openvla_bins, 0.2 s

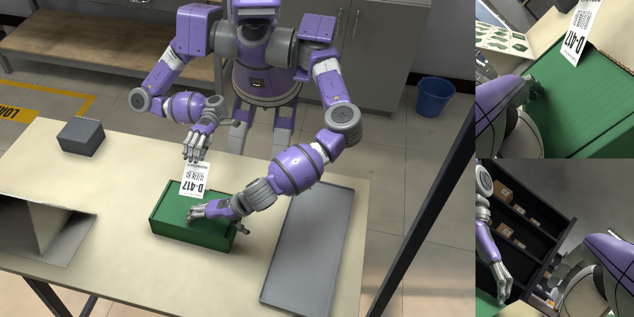R -124 4 1303, -25 96 -12, -19 -17 -97, 38, tips 16 19 125, 21 71 125, 4 72 125, -13 72 121. L -54 196 1237, -8 73 68, 95 26 -17, 96, tips 15 36 107, 21 -130 107, 4 -131 108, -12 -131 105. Base. Camera 1916, -2 -67 -74

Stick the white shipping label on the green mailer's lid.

128 131 131 128 128 128 75 127 129 128 128 125 128 128 126 128 128 125 128 128 128 128 128 128 128 254 128 128 128 128 128 128 129 128 128 128 128 128 128 128 128
